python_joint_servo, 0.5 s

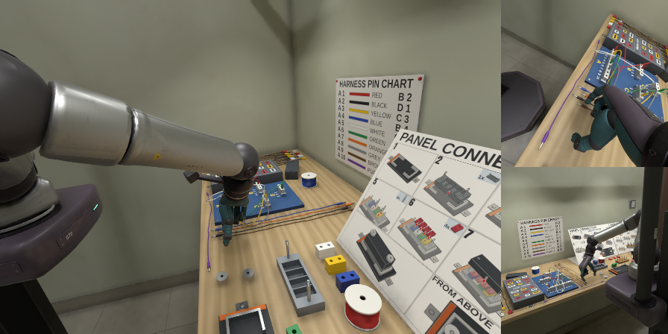R joints 47 71 63 96 -40 58 -61, 464 27 34, -23 -20 -95, 0 98 -20, 45, tips 15 6 121, 15 88 122, 7 44 74, -10 40 66, -21 39 59. Torso joints 663. Base. Camera 482 -495 405, 13 93 -35, 98 -18 -12
arm.servo_j([0.822, 1.236, 1.101, 1.674, -0.695, 1.016, -1.061])
arm.gripper.move(0.045)
arm.move_thumb(0.015, 0.006, 0.121)
arm.move_index(0.015, 0.088, 0.122)
arm.move_middle(0.007, 0.044, 0.074)
arm.move_ring(-0.010, 0.040, 0.066)
arm.move_little(-0.021, 0.039, 0.059)
torso.move(0.663)
base.move(0.000, 0.000, 0.000)

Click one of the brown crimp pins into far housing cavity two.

arm.servo_j([0.785, 1.296, 1.075, 1.612, -0.727, 1.071, -1.184])
arm.gripper.move(0.038)
arm.move_thumb(0.015, 0.012, 0.117)
arm.move_index(0.015, 0.083, 0.121)
arm.move_middle(0.006, 0.044, 0.074)
arm.move_ring(-0.010, 0.041, 0.066)
arm.move_little(-0.020, 0.039, 0.059)
